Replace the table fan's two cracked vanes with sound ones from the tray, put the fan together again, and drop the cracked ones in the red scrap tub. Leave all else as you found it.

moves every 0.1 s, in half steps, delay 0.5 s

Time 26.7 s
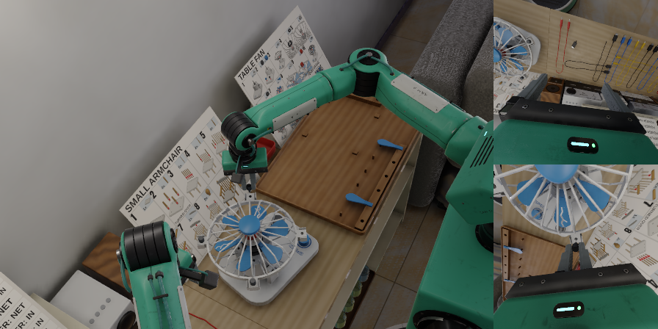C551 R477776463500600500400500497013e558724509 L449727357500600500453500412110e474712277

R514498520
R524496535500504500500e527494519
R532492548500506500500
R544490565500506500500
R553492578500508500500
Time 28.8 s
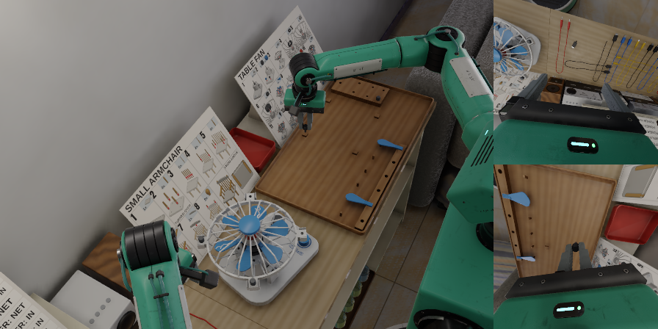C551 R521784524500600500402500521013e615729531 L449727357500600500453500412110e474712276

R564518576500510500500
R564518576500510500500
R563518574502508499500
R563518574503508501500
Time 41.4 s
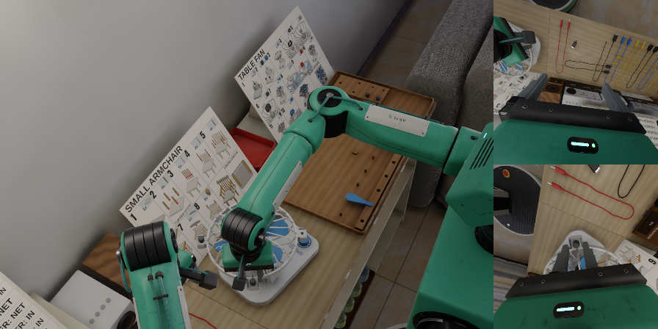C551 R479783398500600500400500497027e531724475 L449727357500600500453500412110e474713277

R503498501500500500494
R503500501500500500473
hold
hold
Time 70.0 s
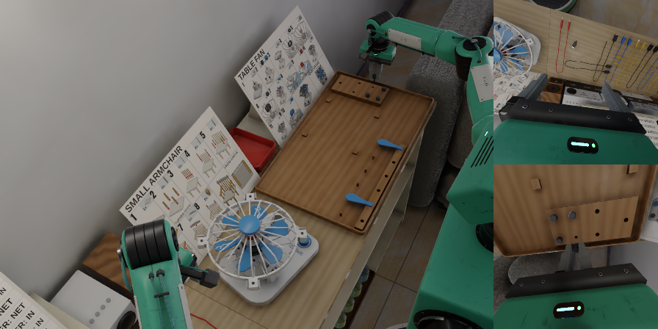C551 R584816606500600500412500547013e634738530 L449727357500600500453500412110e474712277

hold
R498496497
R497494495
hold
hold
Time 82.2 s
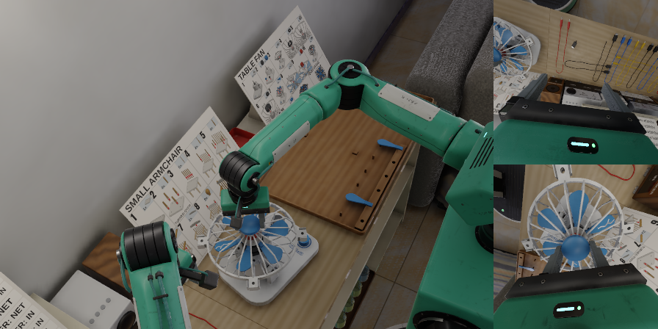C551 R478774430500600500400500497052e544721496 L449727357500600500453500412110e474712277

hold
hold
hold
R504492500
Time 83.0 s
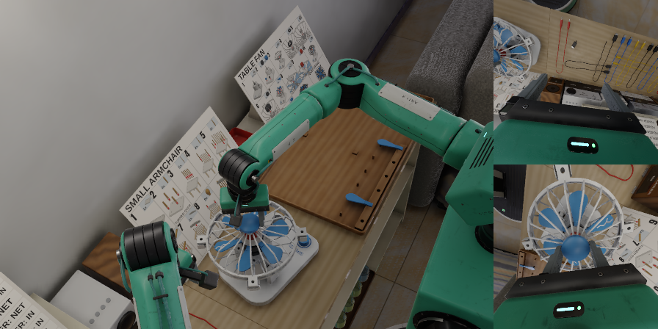C551 R478772431500600500400500497052e544720496 L449727357500600500453500412110e474712277

R504446502
R506440506
R510438513
R519452529500506500500
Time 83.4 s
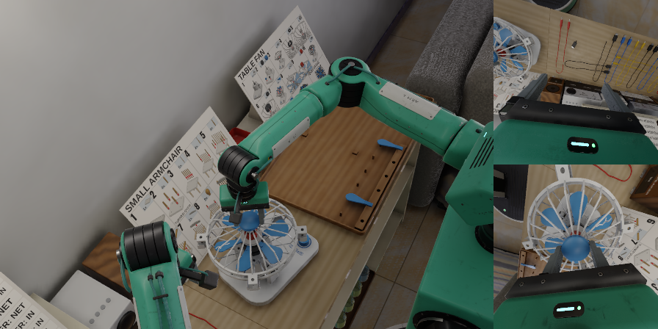C551 R478769430500600500400500497052e545719496 L449727357500600500453500412110e474712277

R526466545500512500500
R536482560500516500500e543490542
R542494570500518500500
R544500574500518500500
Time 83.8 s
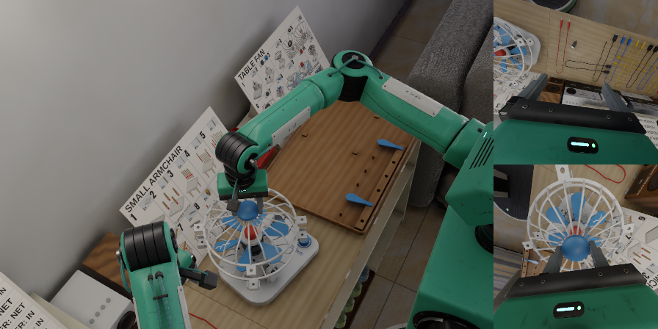C551 R478756432500600500400500497052e546712495 L449727357500600500453500412110e474712277

R544504574500518500500
R543504572500518500500
R543504572500516500500
R544502574500516500500
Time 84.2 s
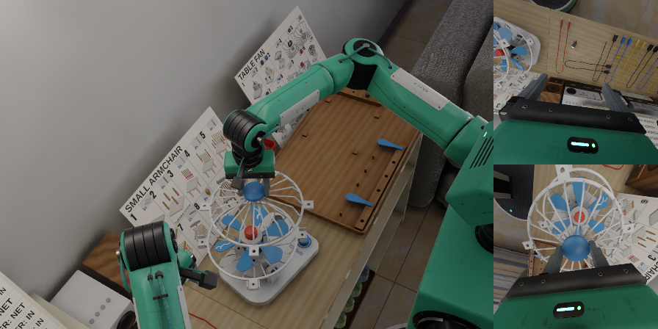C551 R485752443500600500400500508052e555710504 L449727357500600500453500412110e474712277

R544502574500518500500
R544502574500518500500
R544502574502518499500e563504531
R544502574501518497500
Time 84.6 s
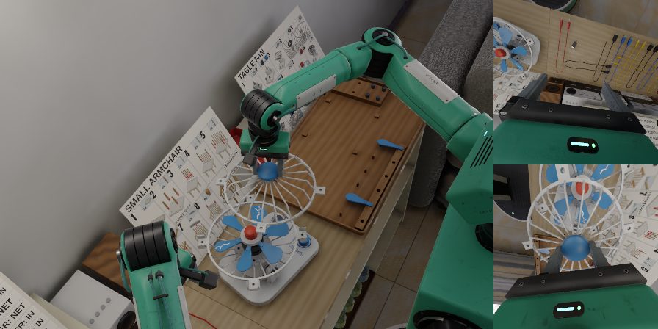C551 R493753459499600500402499520052e568712514 L449727357500600500453500412110e474712276

R543502572499518498500
R542506573500518500500
R542510573500518500500
R541514571500518500500
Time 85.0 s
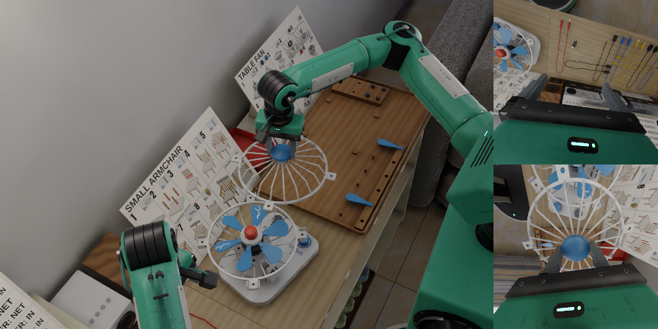C551 R502754475499600500406499533052e582714522 L449727357500600500453500412110e474712276

R540520570500520500500
R539526568502522499500
R539530568502522499500e553512509
R538532566501522502500
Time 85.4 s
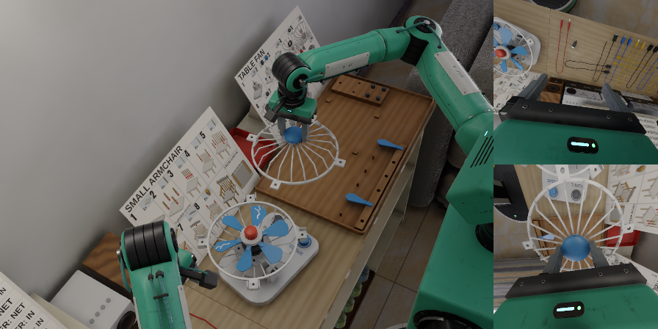C551 R510755488500600500410500544052e592715526 L449727357500600500453500412110e474712277

R538534566501522502500
R539534565500522500500
R539534565500522500500
R537534564500522500500
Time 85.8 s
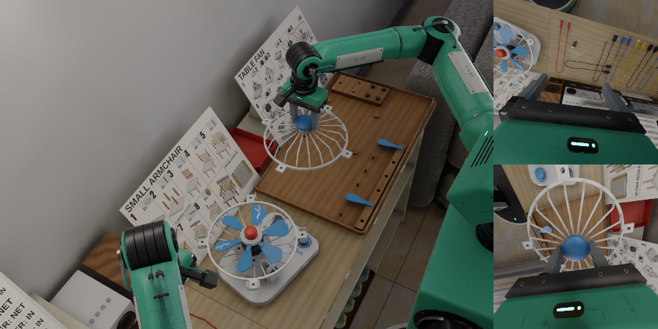C551 R519761505500600500419500559052e608720530 L449727357500600500453500412110e474712277

R536534563502522499500
R537534564502522499500
R537534564500522500500e534506499
R536534567500522500500
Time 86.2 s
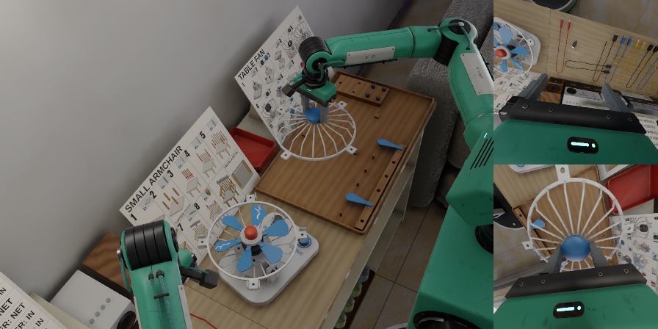C551 R527769519500600500430500571052e619724531 L449727357500600500453500412110e474713277

R538534566500522500500
R538536566501522502500
R537534564503522501500
R538532566502522499500
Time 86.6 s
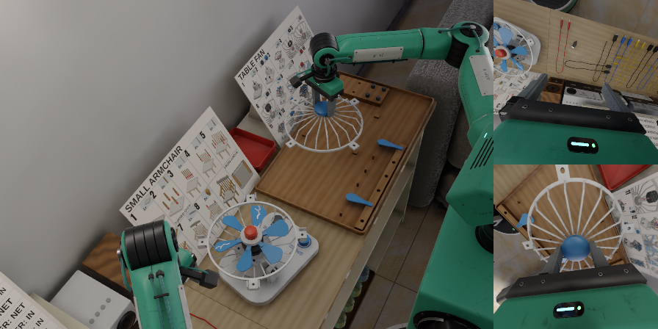C551 R533776531500600500440500580052e625726531 L449727357500600500453500412110e474713277

R537532564500522500500
R536534563500524500500
R534538556500522500500
R524546542503514501500
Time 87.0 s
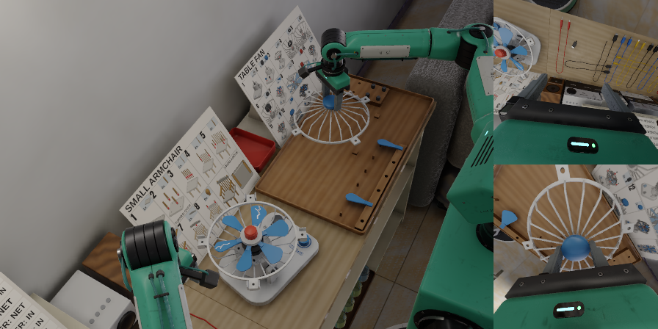C551 R542785548500600500456500590052e634729530 L449727357500600500453500412110e474712277

R516554528503508501500
R507554512
R504552502500502500500
R502544496
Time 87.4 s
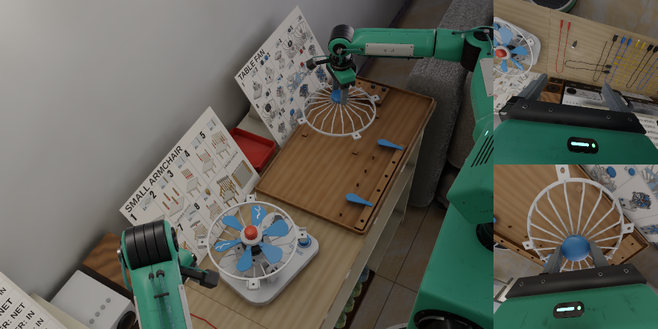C551 R549793561500600500472501596052e637731530 L449727357500600500453500412110e474712277

R502534496
R502524499e488500502
R500514500
R499504498
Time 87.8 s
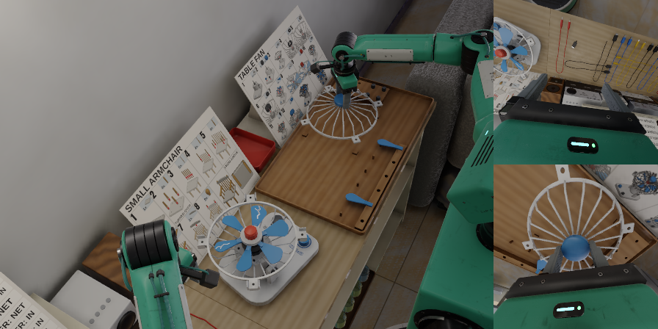C551 R551805565500600500475500597052e636734530 L449727357500600500453500412110e474712277

hold
hold
hold
hold
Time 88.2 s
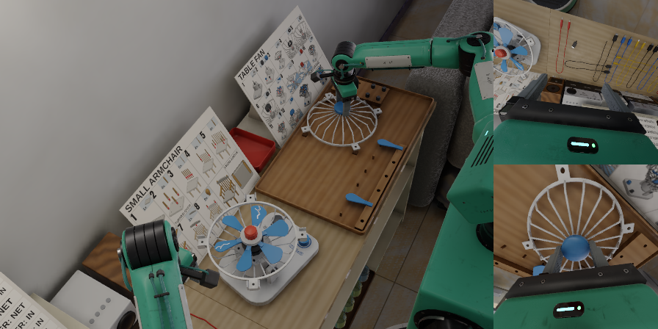C551 R551811565500600500476500597052e635734530 L449727357500600500453500412110e474712277

hold
R500496496
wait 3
R501498497
R501500497
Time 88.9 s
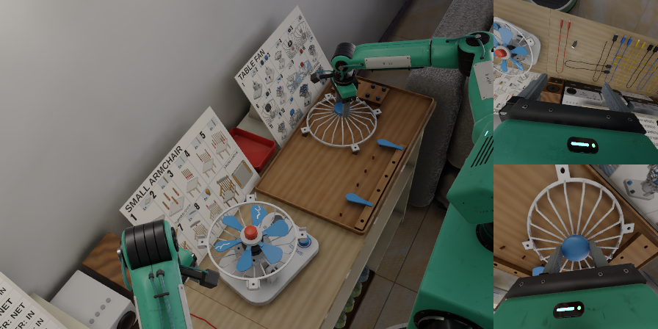C551 R551812565500600500476500597052e635734530 L449727357500600500453500412110e474712277

R501504497
R502508499
R502508499
R502506496
R502504496
R501502497
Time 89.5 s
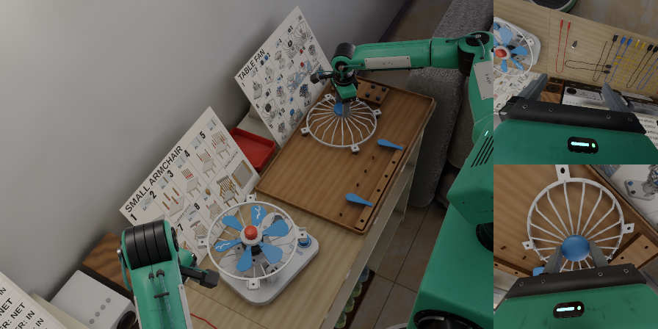C551 R551812565500600500476500597052e635734530 L449727357500600500453500412110e474712277

hold
R501500497
hold
hold
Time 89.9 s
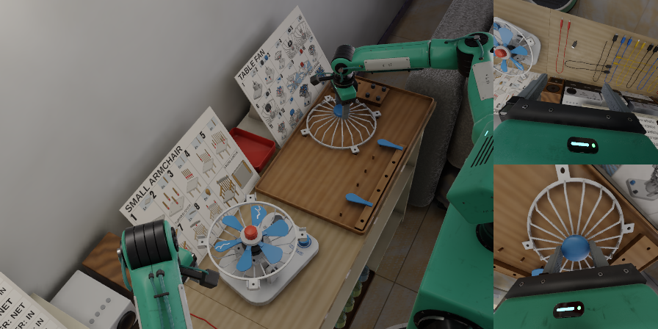C551 R551814565500600500476500597052e635735530 L449727357500600500453500412110e474712277

R502500499500500500516
hold
hold
hold
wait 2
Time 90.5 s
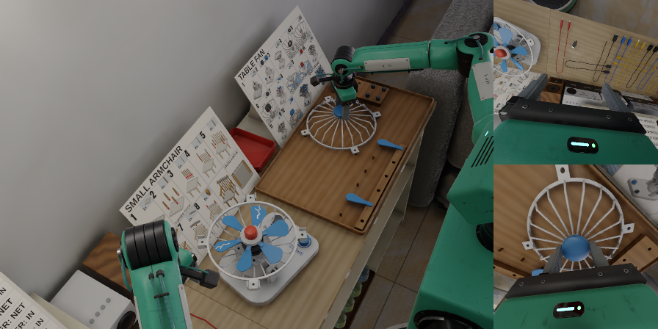C551 R551814565500600500476500597053e634735530 L449727357500600500453500412110e474712277

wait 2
R501486497
R501474497
R501456497
R501442497
R497428490500502500500
R490428478500508500503
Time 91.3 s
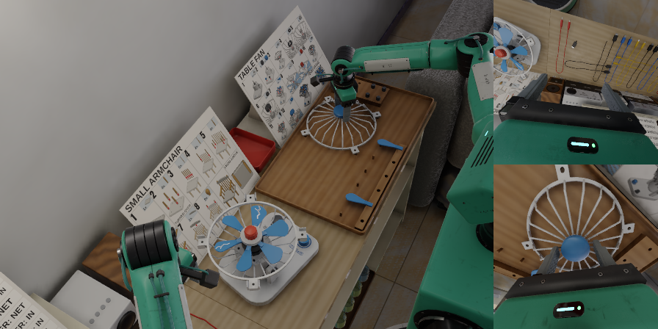C551 R551815565500600500476500597068e634735530 L449727357500600500453500412110e474712277

R478438457500518500500
R470454439500528500494
R464466429500534500500
R461470428500534500493
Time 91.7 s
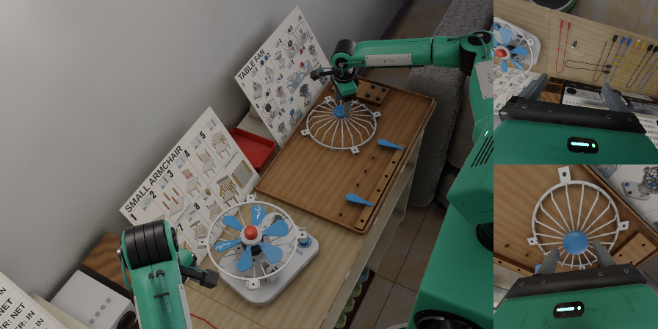C551 R551805565500600500476500597068e636733530 L449727357500600500453500412110e474712277

R463470427500534500500e470488503 Le499500503
R465470426500534500500
R464470424500534500500
R464472424498536501497
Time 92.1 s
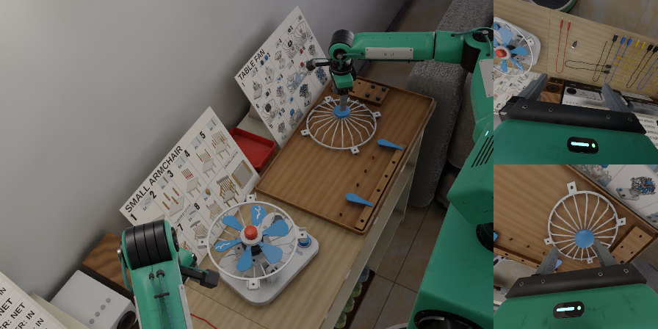C551 R546793555500600500491500600071e635731530 L449727357500600500453500412110e474712277

R462472425498536501507
R463470427500534500500
R463468427499534498500
R463470427500534500500e449484499
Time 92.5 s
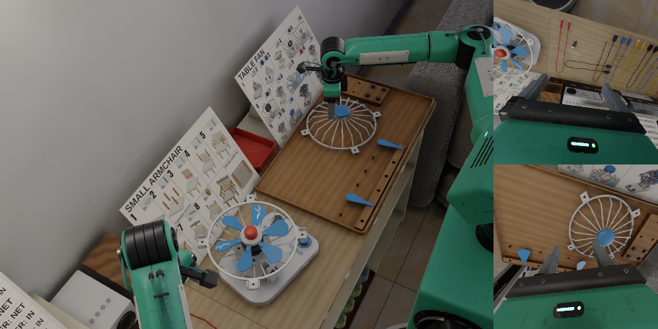C551 R537787540500600501516499599064e630729531 L449727357500600500453500412110e474712277

R462470425500534500500
R462470425500534500496
R463470427498534501500
R463472427498534501495
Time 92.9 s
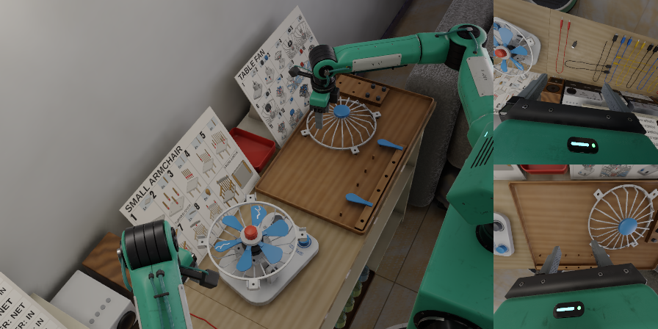C551 R529781524500600501541499591061e621727531 L449727357500600500453500412110e474712277

R463472427500536500500
R461470428500536500500
R462468425500534500500e433476483
R464470424500534500500
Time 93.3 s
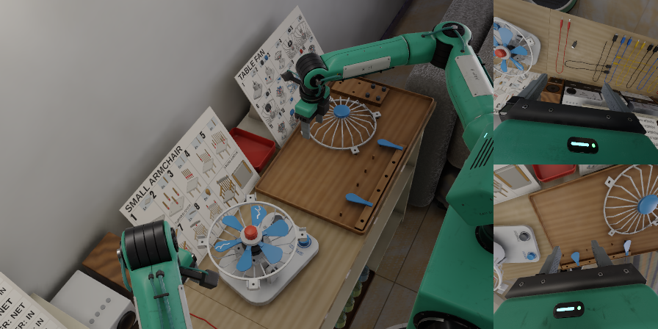C551 R522776511500600501560499580061e613725531 L449727357500600500453500412110e474712277

R464474424500534500503
R461478423498534501497
R457484421498534501500
R457488416500534500500
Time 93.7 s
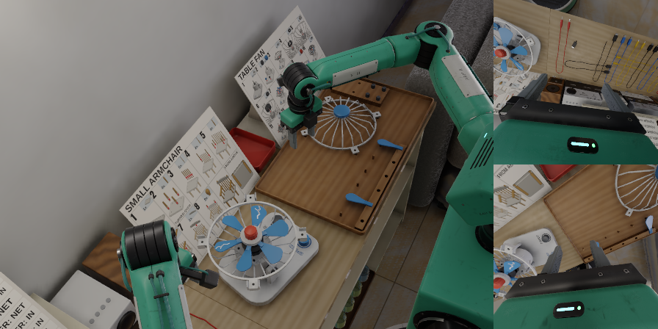C551 R512770493500600500581500559056e597720528 L449727357500600500453500412110e474712277

R456494415500534500500
R454496411500534500500e421484455
R453500409500532500500
R453500409501532502503
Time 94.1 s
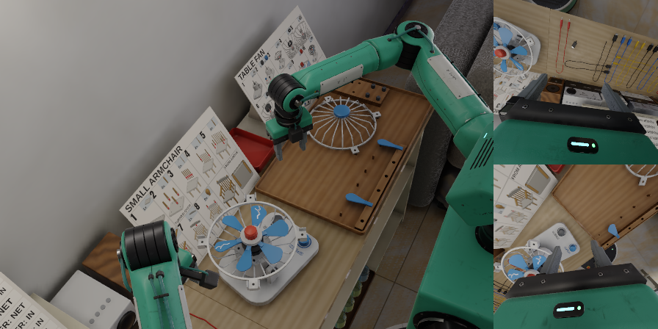C551 R504765477500600500593500537053e582717523 L449727357500600500453500412110e474712277

R453502409499534503500
R453500409498534501497
R456502415498532501500
R460508422500530500500
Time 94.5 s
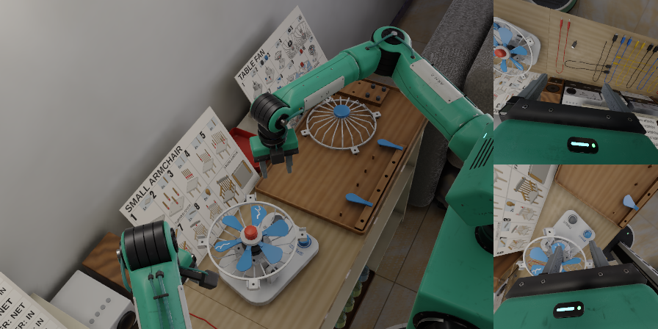C551 R494764459501600500599499513053e565713513 L449727357500600500453500412110e474712277

R474524450501518502500
R490538478499508503500
R501538497498502501500
R504528502
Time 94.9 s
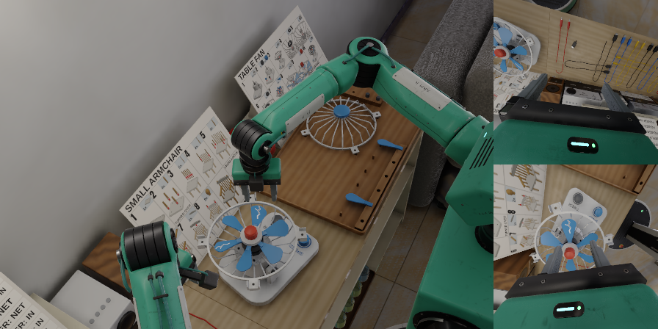C551 R483764439501600500599499488050e550712500 L449727357500600500453500412110e474712277

R503512501
R502502499
hold
hold
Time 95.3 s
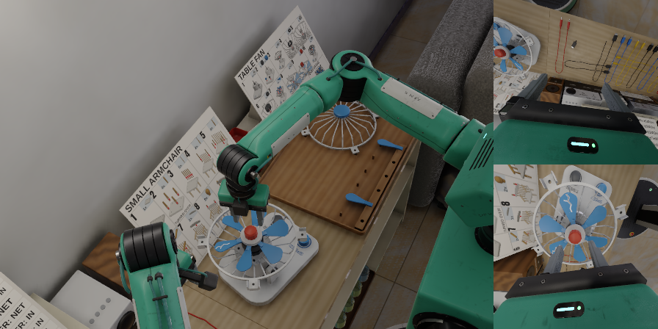C551 R478770430500600500597500476050e545715495 L449728357500600500453500412110e474712277

hold
hold
R504498502
R505500504
